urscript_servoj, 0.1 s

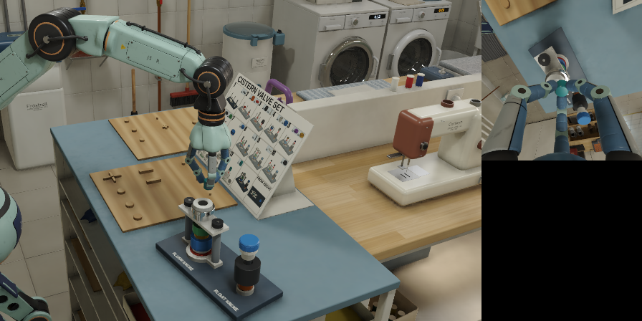R joints 34 37 63 4 76 8, 505 -337 221, 0 0 -100, 74 -68 0, 17, tips 0 -17 146, 14 8 146, -15 8 146. Torso joints 300. Base. Camera 97 -1407 902, 36 80 -48, 92 -38 6
servoj([0.5960, 0.6418, 1.0944, 0.0611, 1.3197, 0.1362])
rq_move(224)
set_thumb([0.000, -0.017, 0.146])
set_index([0.014, 0.008, 0.146])
set_middle([-0.015, 0.008, 0.146])
set_torso([0.300])
set_base([0.000, 0.000, 0.0000])

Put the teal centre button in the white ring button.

servoj([0.5940, 0.6384, 1.0992, 0.0599, 1.3174, 0.1384])
rq_move(251)
set_thumb([0.000, -0.010, 0.144])
set_index([0.005, 0.004, 0.142])
set_middle([-0.005, 0.004, 0.142])
set_base([0.001, -0.007, 0.0000])
